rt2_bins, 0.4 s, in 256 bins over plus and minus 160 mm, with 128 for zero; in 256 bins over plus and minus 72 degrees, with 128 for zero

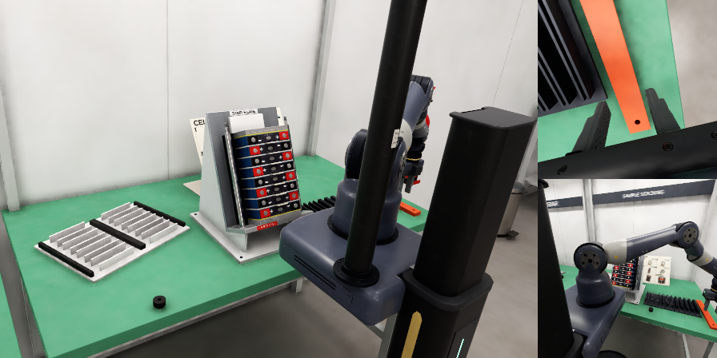R 342 -572 65, 0 1 -100, -2 -100 -1, 45. Base. Camera -502 746 704, 71 -58 -40, -60 -80 8

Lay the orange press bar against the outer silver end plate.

0 128 128 105 128 128 128 152 128 128 128
